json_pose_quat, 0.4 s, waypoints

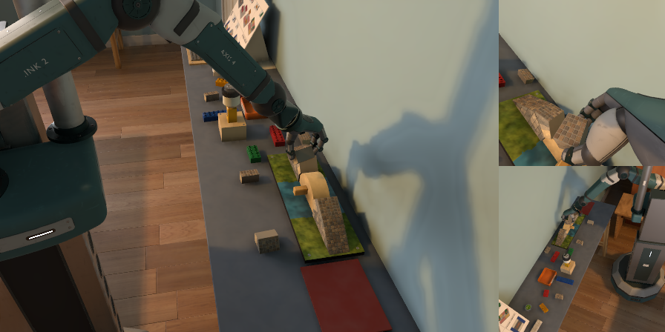R -70 687 944, -9 6 -99, -5 100 6, 44, tips 15 13 125, 21 72 125, 4 73 125. Base. Camera 663 237 1565, -73 30 -62, 37 93 1
{"arm": {"position": [-0.070, 0.687, 0.944], "rotation": [0.044, 0.028, -0.998, -0.029], "gripper": 0.044, "thumb": [0.015, 0.013, 0.125], "index": [0.021, 0.072, 0.125], "middle": [0.004, 0.073, 0.125]}, "base": [0.000, 0.000, 0.000]}

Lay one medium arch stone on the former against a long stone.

{"arm": {"position": [-0.079, 0.711, 0.930], "rotation": [0.112, -0.060, -0.992, -0.018], "gripper": 0.030, "thumb": [0.016, 0.035, 0.120], "index": [0.020, 0.059, 0.122], "middle": [0.004, 0.065, 0.123]}}
